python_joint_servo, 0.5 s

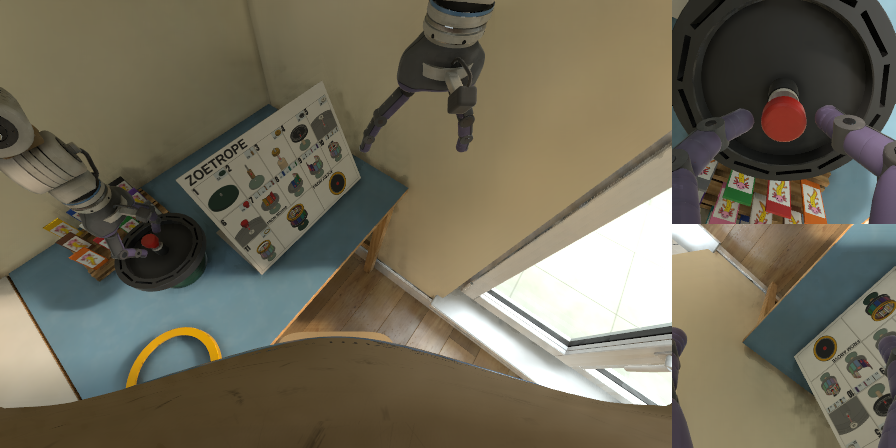R joints 124 8 -103 87 -84 33 77, 391 -118 1104, 0 0 -100, 0 100 0, 126, tips 0 -74 146, 0 74 147. L joints 92 61 -107 106 -74 -4 126, 343 404 880, 0 0 -100, -99 15 0, 41, tips 0 29 146, 0 -28 147. Torso joints 535. Base. Camera 86 2 1387, 50 0 -86, 0 -100 0
right.servo_j([2.158, 0.144, -1.796, 1.523, -1.470, 0.571, 1.343])
right.gripper.move(0.126)
right.move_thumb(0.000, -0.074, 0.146)
right.move_index(0.000, 0.074, 0.147)
left.servo_j([1.610, 1.061, -1.876, 1.850, -1.295, -0.069, 2.196])
left.gripper.move(0.041)
left.move_thumb(0.000, 0.029, 0.146)
left.move_index(0.000, -0.028, 0.147)
torso.move(0.535)
base.move(0.000, 0.000, 0.000)

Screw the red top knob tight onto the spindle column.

right.servo_j([2.154, 0.145, -1.796, 1.526, -1.467, 0.567, 1.346])
left.servo_j([1.564, 1.064, -1.814, 1.838, -1.321, -0.078, 2.876])
left.gripper.move(0.023)
left.move_thumb(0.000, 0.019, 0.146)
left.move_index(0.000, -0.019, 0.147)
torso.move(0.537)
